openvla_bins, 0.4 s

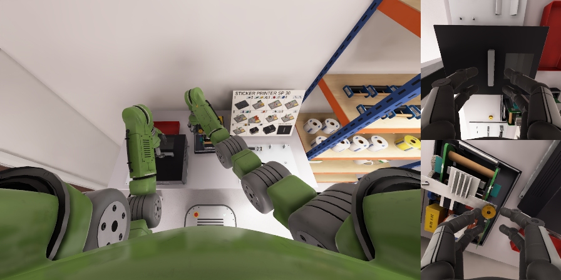R -71 -68 854, 0 49 87, -88 41 -23, 31, tips 18 -24 147, 18 24 147, -18 23 147, -18 -23 147. L -253 45 708, 0 50 87, 0 -87 50, 46, tips 18 31 147, 18 -31 146, -18 -31 147, -18 31 146. Base. Head 0 60. Camera 824, 0 -50 -87

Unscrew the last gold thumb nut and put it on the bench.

132 127 128 128 156 180 63 128 128 128 128 128 128 128 128 128 128 128 128 128 128 128 128 128 128 94 128 128 128 128 128 128 128 128 128 128 128 128 128 128 128 128 128
